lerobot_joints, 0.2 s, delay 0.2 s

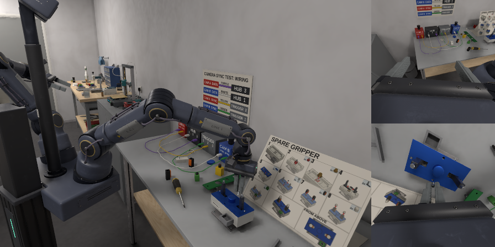R joints 73 40 26 59 -29 70 -53, 319 -700 980, 0 1 -100, -9 100 1, 8. L joints 25 -31 -29 113 38 86 77, 250 339 1284, 69 -58 -43, -66 -75 -5, 110. Torso joints 591. Base. Camera -452 -1004 1497, 77 56 -30, 59 -81 0
{"right_j1.pos": 73.1, "right_j2.pos": 39.7, "right_j3.pos": 26.0, "right_j4.pos": 59.1, "right_j5.pos": -29.5, "right_j6.pos": 69.5, "right_j7.pos": -53.0, "right_grip.pos": 7, "left_j1.pos": 25.1, "left_j2.pos": -31.1, "left_j3.pos": -28.8, "left_j4.pos": 112.7, "left_j5.pos": 37.6, "left_j6.pos": 86.0, "left_j7.pos": 76.6, "left_grip.pos": 100, "t1.pos": 590.6, "forward.pos": 0.0, "left.pos": 0.0, "turn_left.pos": 0.0}

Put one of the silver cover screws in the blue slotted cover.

{"right_j1.pos": 73.2, "right_j2.pos": 40.1, "right_j3.pos": 25.8, "right_j4.pos": 59.1, "right_j5.pos": -29.7, "right_j6.pos": 68.9, "right_j7.pos": -53.0, "right_grip.pos": 0, "left_j1.pos": 25.2, "left_j2.pos": -31.1, "left_j3.pos": -28.8, "left_j4.pos": 112.7, "left_j5.pos": 37.6, "left_j6.pos": 86.0, "left_j7.pos": 76.6, "left_grip.pos": 100, "t1.pos": 590.6, "forward.pos": 0.0, "left.pos": 0.1, "turn_left.pos": 0.0}
